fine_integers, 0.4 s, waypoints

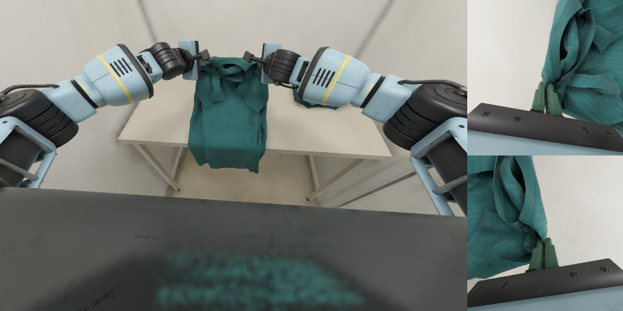R 757 -57 1063, 89 21 -40, 41 0 91, 3. L 758 152 1064, 86 -34 -38, -41 1 -91, 5. Base. Camera 141 5 1373, 53 4 -85, 7 -100 0
75729,-5737,106340,14418,16552,11720,347,75799,15242,106397,-13826,17537,-12913,452,0,0,0

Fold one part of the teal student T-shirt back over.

75721,-5634,106438,14405,16537,11732,0,75807,15250,106423,-13808,17519,-12924,0,339,-1,0
